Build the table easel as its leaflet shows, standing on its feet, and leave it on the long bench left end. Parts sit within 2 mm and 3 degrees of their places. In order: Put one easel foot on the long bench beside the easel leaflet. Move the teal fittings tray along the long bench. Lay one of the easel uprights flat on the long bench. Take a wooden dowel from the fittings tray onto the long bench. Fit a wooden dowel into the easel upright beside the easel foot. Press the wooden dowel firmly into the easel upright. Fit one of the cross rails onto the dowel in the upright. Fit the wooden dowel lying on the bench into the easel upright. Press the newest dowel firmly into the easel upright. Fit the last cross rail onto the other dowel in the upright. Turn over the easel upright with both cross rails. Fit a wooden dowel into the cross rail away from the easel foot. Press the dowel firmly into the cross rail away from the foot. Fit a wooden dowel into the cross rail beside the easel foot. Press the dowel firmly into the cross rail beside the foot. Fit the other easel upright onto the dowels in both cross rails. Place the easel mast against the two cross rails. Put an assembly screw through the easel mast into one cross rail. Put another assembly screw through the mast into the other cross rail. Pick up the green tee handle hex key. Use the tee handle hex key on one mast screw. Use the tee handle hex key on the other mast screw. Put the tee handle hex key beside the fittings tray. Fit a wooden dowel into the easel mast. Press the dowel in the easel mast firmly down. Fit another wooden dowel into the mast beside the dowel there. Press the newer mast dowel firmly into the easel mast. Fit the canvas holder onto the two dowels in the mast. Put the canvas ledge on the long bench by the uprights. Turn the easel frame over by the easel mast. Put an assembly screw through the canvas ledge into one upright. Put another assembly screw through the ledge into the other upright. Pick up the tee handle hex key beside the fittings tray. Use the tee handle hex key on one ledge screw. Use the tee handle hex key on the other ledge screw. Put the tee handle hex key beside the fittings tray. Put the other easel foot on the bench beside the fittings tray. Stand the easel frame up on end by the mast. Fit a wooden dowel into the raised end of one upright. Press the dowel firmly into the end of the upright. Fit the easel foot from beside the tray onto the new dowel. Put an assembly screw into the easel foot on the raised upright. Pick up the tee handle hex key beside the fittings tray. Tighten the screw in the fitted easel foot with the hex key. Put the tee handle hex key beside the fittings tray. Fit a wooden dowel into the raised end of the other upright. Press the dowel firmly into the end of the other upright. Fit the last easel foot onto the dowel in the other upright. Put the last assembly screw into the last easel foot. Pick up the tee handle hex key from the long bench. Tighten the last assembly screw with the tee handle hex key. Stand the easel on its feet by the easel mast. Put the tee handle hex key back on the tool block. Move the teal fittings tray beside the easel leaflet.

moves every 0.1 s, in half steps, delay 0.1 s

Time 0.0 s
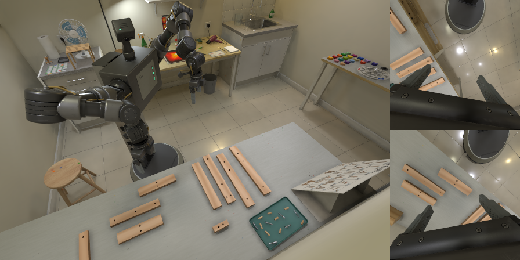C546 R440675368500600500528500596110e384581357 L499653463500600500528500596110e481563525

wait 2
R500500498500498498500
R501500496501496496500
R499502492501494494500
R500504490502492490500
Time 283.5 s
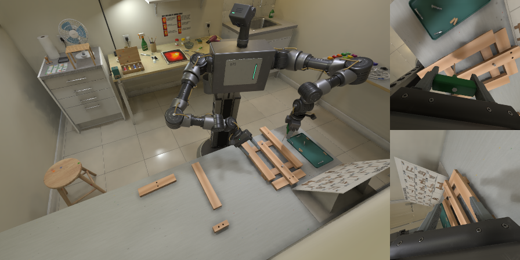C546 R582707402567557453436577503069e469660425 L638699431501600502465502406075e691605445

hold
R498500500
hold
hold
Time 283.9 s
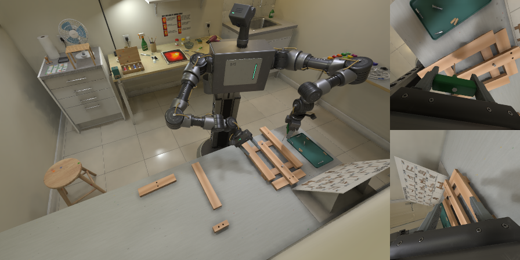C546 R582707402568557453437577503069e469660425 L638699431501600502465502406075e691605445

hold
R504502501491492503460 L489500502500488500500
R508508501482480509460 L479500504500472500500
R516516501467464516460 L458500509500446500500
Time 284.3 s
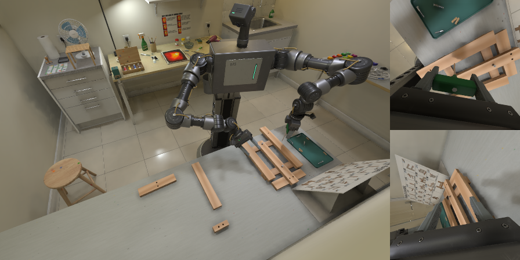C546 R582707402569556454435576495068e469660426 L636699431501600502473502404075e689606444

R524522500455450523500 L441500514498426498500
R528526503445440525460 L428502518498412498500
R528526503442436526474 L424500517498406498500e428494459
R528526505441436526500 L424500515500404500500
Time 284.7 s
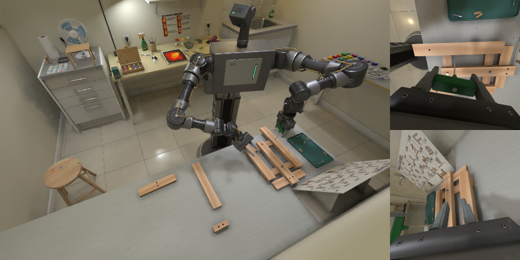C546 R587712402576554463435554446028e471661425 L623699434501600501530501404075e677606436

R528526503441436526500e532476479 L428500514500408500500
R526530503442438526500 L441508512500422500500
R526532503447442525500 L454518508498438500500
R520542502460456519500 L473530505498462500500
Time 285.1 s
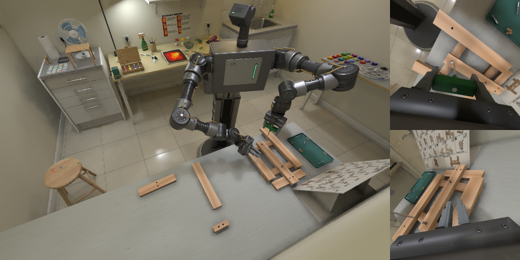C546 R592717403579555473457520412013e476657422 L611700436501600502572500431075e667606431

R512546500473470514500 L486534501500480500500
R506542501484484507500 L496528501
R502530502493494505500 L500516500
R500516502498498502500 L500506500
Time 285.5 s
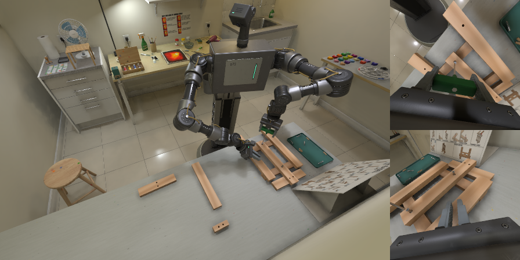C546 R595726403579557479474500403013e483658420 L609706436501600502581500441075e663612428

hold
hold
L500500500500498500500
hold
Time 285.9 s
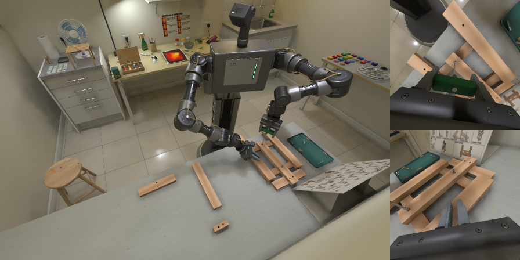C546 R595727403579557479474500403013e483659420 L609707436501600501581500441075e663613428

hold
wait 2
R502500500
hold
hold
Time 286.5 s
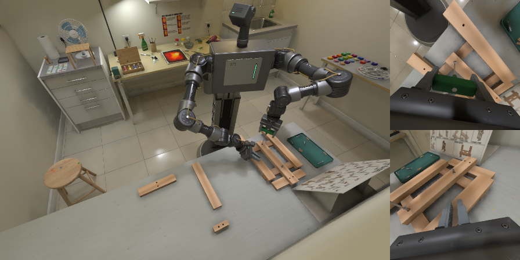C546 R595727403579557479474500403013e483659420 L609707436501600501581500441075e663613428

hold
R500502500
R498508498
R498512500
R498516500
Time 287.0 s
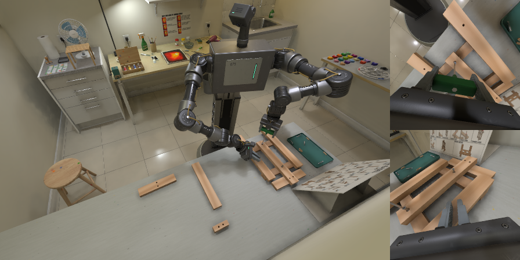C546 R595728403579557479474500403013e483660421 L609707436501600501581500441075e663613428

R500514500
R500512500
R500512500
R498514500
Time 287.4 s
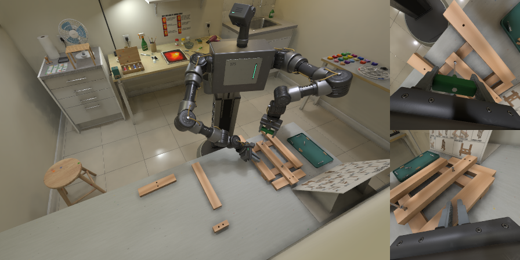C546 R595729403580557479474500403013e483661421 L609707436501600501581500441075e663613428

R498514500
hold
hold
L502500498
hold
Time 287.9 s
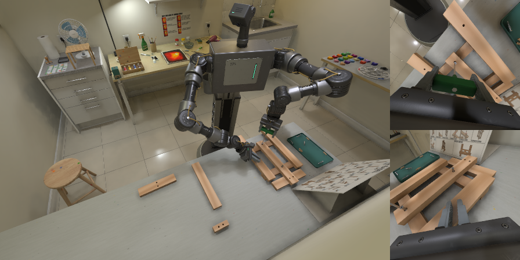C546 R595729403580556479474500403013e483661421 L609707436501600501581500441075e663613428

L502502498
L502506498
L502508498
L501508496498504500500
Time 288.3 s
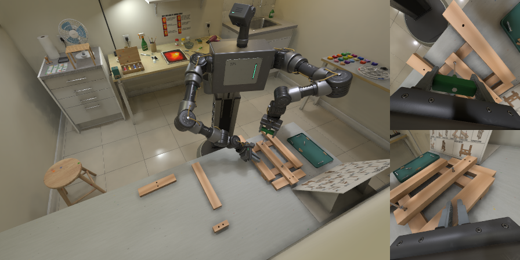C546 R595729403580556479474500403013e483661421 L609708436501600501581500441075e663614428

L501506496498516500500
L501504496500532500500
L503504496500540500500
L503504496500542500500e500498500
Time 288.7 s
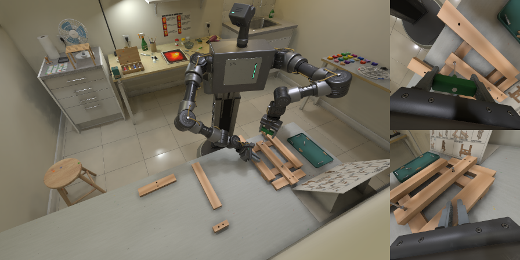C546 R595729403580556478474500403013e483661421 L609708436501600501572500431075e663614428

L503504496500544500500
L501504496500544500500
L501504496500544500500
L503504496500542500500
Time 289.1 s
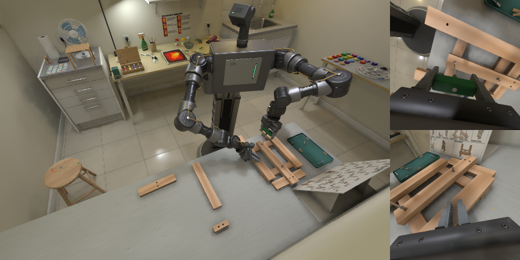C546 R595729403580556478474500403013e483661421 L609708436501600500546500411075e663613428

L502504498500544500500e498492500
L502504498500542500500
L501502496500544500500
L499500494500542500500
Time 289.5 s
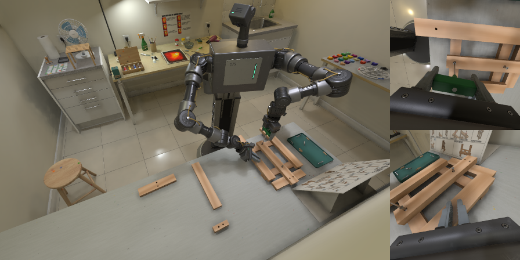C546 R595729403580556479474500403013e483661421 L610708436501600500521500402075e663612428

L501500496500542500500
L501500496498548500500
L501502496498574500500
L499502496498600498500
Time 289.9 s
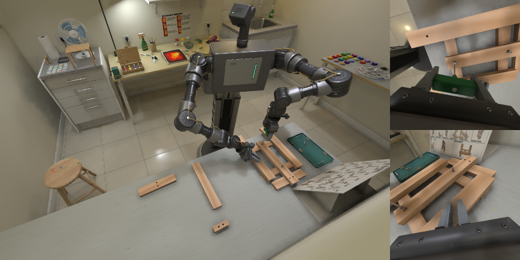C546 R595729403580556479474500403013e483661421 L610708435501600499490499401075e663613428

L497504493498616498500e494496497
L497506493498622500500
L497506495500622500500e498496500
L497504495500622500500
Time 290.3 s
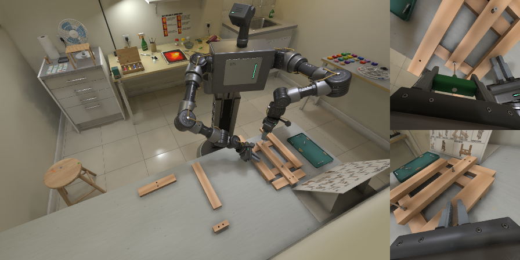C546 R595729403580556478474500403013e483661421 L609709435500600498422499437075e662612428

L497504495498622500500
L494506497498620500500e494498499
L494506497498620500500
L496506499498622500500
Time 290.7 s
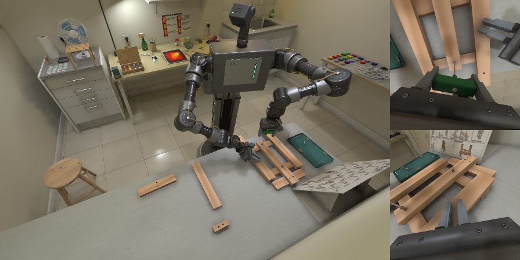C546 R595729403580556478474500403013e483662421 L608709435500600498403500524075e661611428

L496506499500622500500
L496506499500624502500e502498500
L496504499500622502500
L498504502498622502500
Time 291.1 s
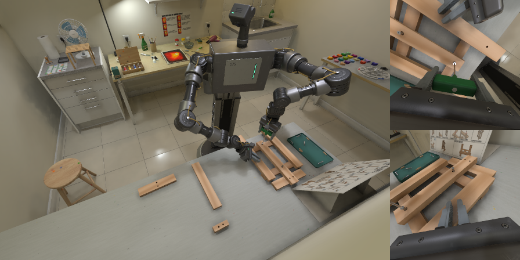C546 R595729403580556479474500403013e483661421 L608709435499600499443500582075e661611428

L498504502498622502500
L498504502500622502500e496496501
L500504502500622500500
L500504502500620502500
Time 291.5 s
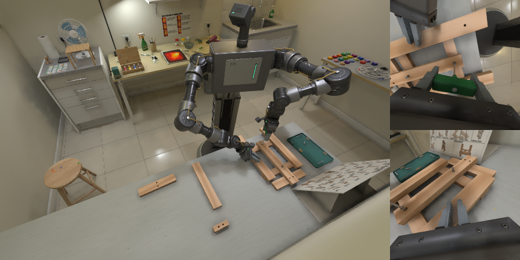C546 R595729403580556478474500403013e483661421 L607709436499600500523500597075e661610428

L502504502500622502500
L502504500500622502500e502496500
L502504500500622500500
L502504500500614500500
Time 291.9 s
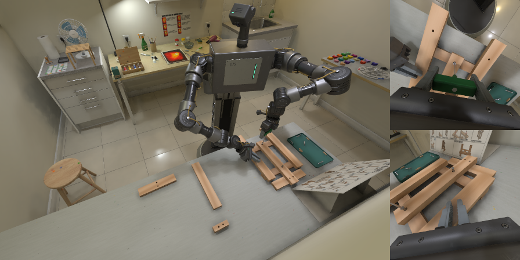C546 R595729403580556478474500403013e483661421 L608709436500600501592500540075e660608428

L500504498500576500500
L500504498500534502500
hold
hold
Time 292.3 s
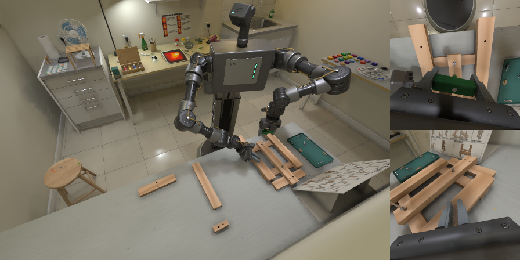C546 R595729403580556478474500403013e483661421 L608709437500600501600500508075e660608428

hold
L498500498
L498496498
L498490498
L498488498500492500500
L498490498500454502500e501490504
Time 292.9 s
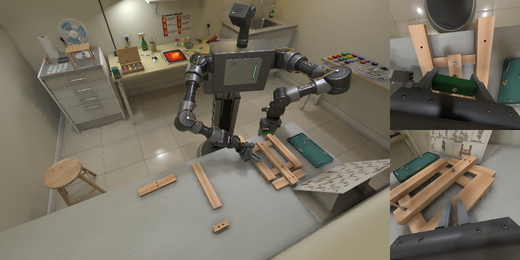C546 R595729403580556479474500403013e483661421 L608709436500600501600500508075e660608428

L498498500502412502500e506498503
L498500498502388502500
L496500497502384500500
R498514502 L497500495500384500500
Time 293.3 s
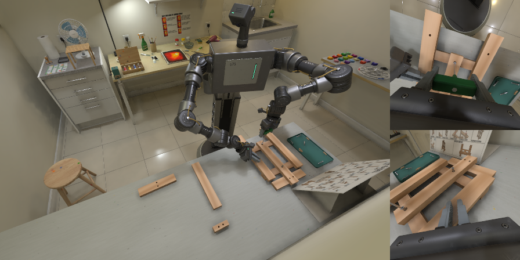C546 R595729403580556479474500403013e483661421 L608707436498600501578501562075e661607428

L497500495500382500500e498502500
L497500493500382500500
L499500494500382500500
L501500494500382502500
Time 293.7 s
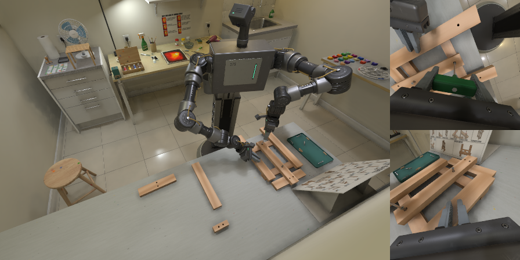C546 R595729403580556478474500403013e483662421 L607707436498600500519500598075e661608428

L501502494500382502500e500502500
L503502494502384500500
L503500494502382500500
L505500495500382500500
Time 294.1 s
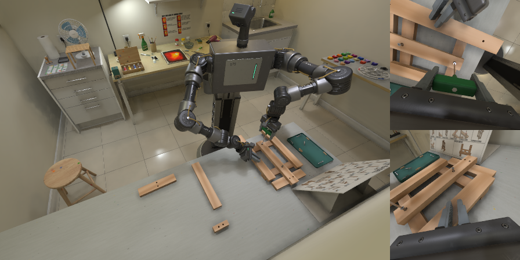C546 R595729403580556478474500403013e483661421 L608707435498600499442500581075e661609428

L507502495500382500500e500500500
L505500497500382500500
L502500498500382500500
L504500501502382500500
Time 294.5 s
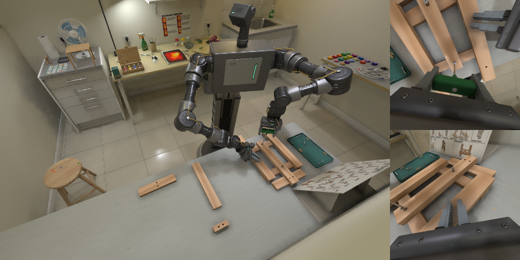C546 R595729403580556478474500403013e483661421 L608707434500600498400500504075e661610428

L506500501502382500500e504502501
L506500499500382500500
L504500501500382500500
L502500502500382500500e500504500
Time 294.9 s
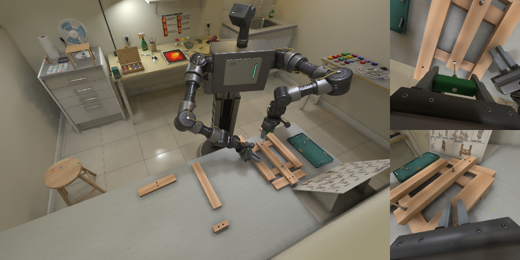C546 R595729403580556478474500403013e483661421 L609707435501600498422500438075e662610428

L502500502500382500500
L502500502500382500500e500502500
L500500502502382502500
L499502504502382502500e504502501
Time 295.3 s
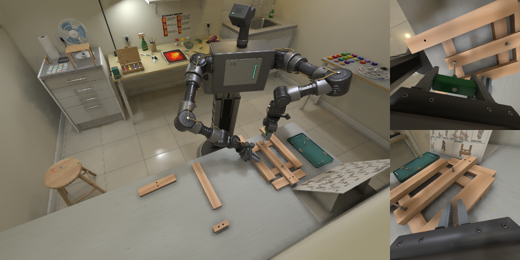C546 R595729403580556479474500403013e483662421 L609707435502600499502499400075e662611428

L497502504500390500500
L498502502500428500500
hold
hold
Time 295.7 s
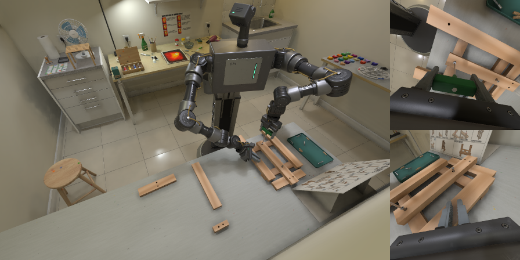C546 R595729403580556479474500403013e483661421 L609707436501600500558499419075e662612428

L502500498500500500500
hold
hold
hold
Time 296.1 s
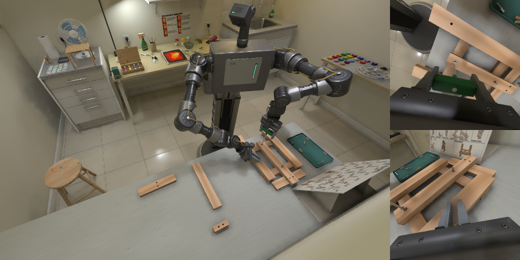C546 R595729403580556479474500403013e483661421 L609707436501600500560500420075e662612428

hold
L498500498500498500500
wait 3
L502500498
hold
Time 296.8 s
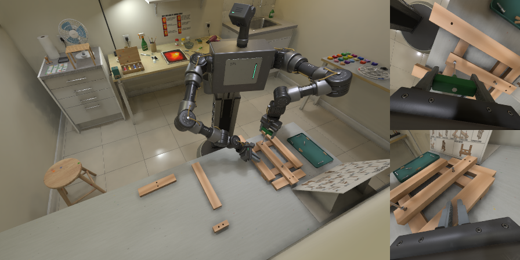C546 R595729403580556479474500403013e483661421 L609707436501600500561500421075e662612428

L502502498
L502504498
L502508498
L500508498500508500500
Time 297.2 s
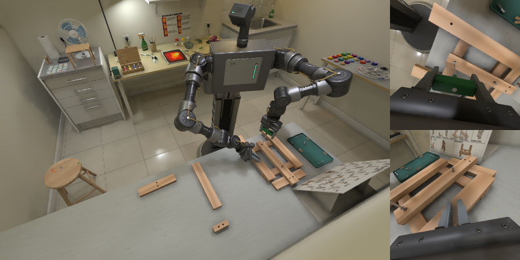C546 R595729403580556479474500403013e483661421 L609708436501600500561500421075e663612428

L501506496500546500500
L501504494500588500500
L501504494500610500500e500494500
L501504494498618500500
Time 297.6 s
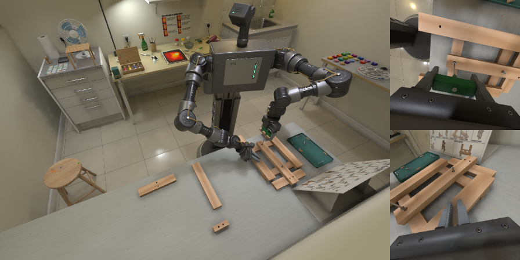C546 R595729403580556478474500403013e483661421 L609708436501600500516500401075e663612428

L501506494498618500500
L499506494500618500500
L499506494500618500500e498496500
L499504494498618500500
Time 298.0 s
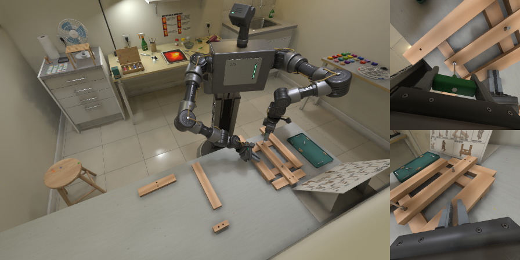C546 R595729403580556479474500403013e483662421 L609709435500600499440500420075e662612428

L499504496498620500500
L497504495498620500500
L496504497498618500500e494496499
L498504498498620500500
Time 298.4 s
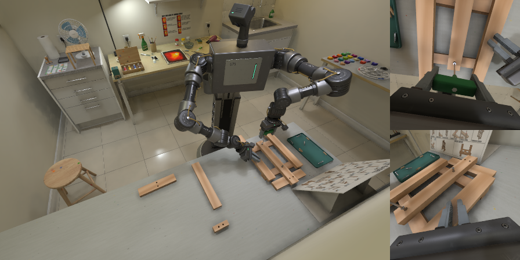C546 R595729403580556479474500403013e483662421 L609709434499600499401499488075e662611428

L498504498498620500500
L498504498498620500500e498496500
L498504498498620500500
L498504500498620500500
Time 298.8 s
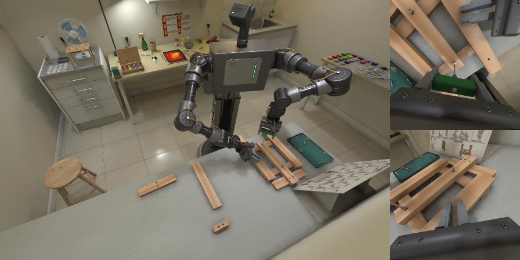C546 R595729403580556478474500403013e483661421 L608709435498600499417499556075e662611428

L498504500498620500500
L500504500498618500500e496496499
L500504502498620500500
L502504502498620500500
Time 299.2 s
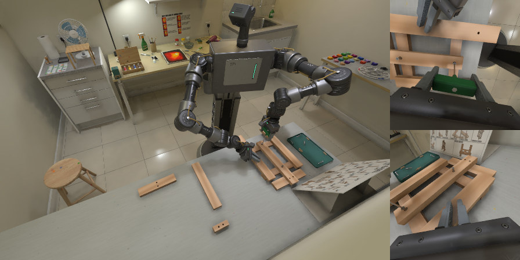C546 R595729403580556478474500403013e483661421 L608709435498600500484500599075e661610428

L502504502498620500500e494494499
L502504500498620500500
L504504501498620500500
L504504501500622498500
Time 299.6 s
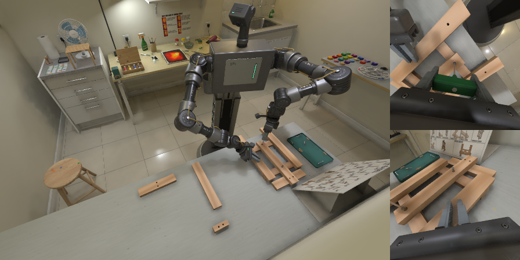C546 R595729403580556478474500403013e483661421 L608709436498600500560501580075e661609428

L504504499500620498500e494494499
L504504499500612498500
L504504499500576500500
hold
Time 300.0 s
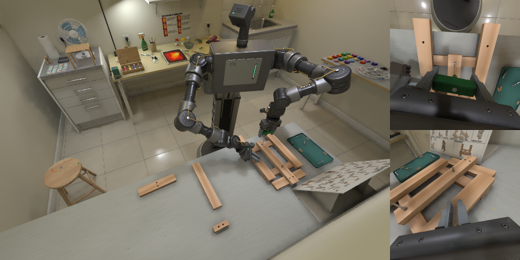C546 R595729403580556478474500403013e483662421 L608710436500600501599500515075e660608428

L502504498500508500500
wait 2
L500502498500500500500
L500498498500498500500
L502494498
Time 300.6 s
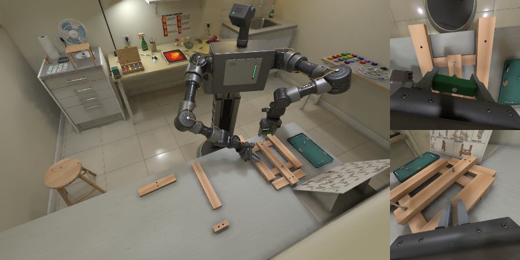C546 R595729403580556479474500403013e483662421 L608710436499600501600501509075e660608428

L502490498500492500500
L500492498500454500500
L497496495500412498500e494496499
L495500495500388500500
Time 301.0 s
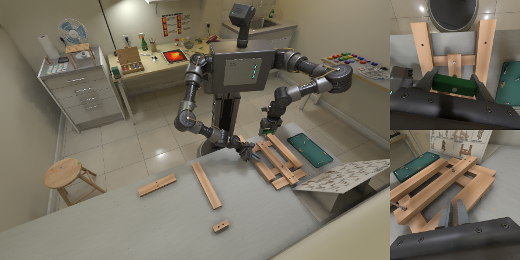C546 R595729403580556478474500403013e483662421 L609708436499600501596501528075e661607428

L495500495500384500500
L496500497502384502500e504504501
L497500495502382502500
L499500494500382500500
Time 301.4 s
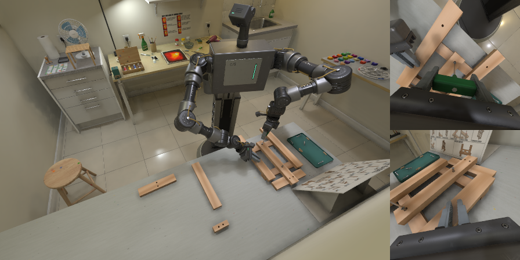C546 R595729403580556479474500403013e483661421 L608708436498600501547500588075e661608428

L499500494500382500500
L499502494500382500500e498502500
L501502494500382500500
L503502494500382500500
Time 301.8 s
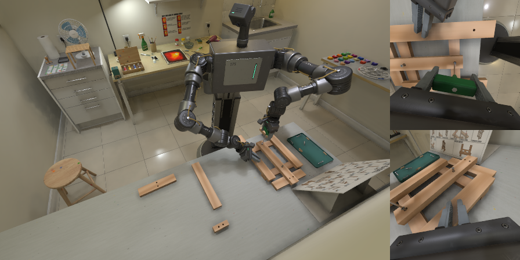C546 R595729403580556479474500403013e483662421 L608708435498600499468500595075e661609428

L505500495502382500500
L505502497502382500500e500502500
L505502497500382500500
L503500496500382500500
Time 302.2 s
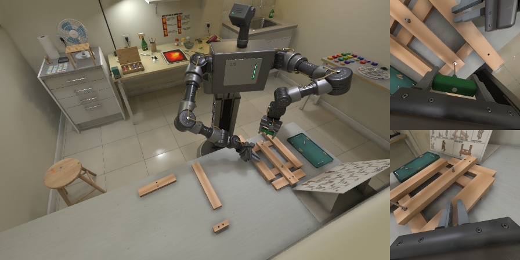C546 R595729403580556479474500403013e483662421 L608708434499600499414500551075e662609428

L504500499500382500500
L506500499500382500500e500498500
L506500499500382500500
L504500499502382500500
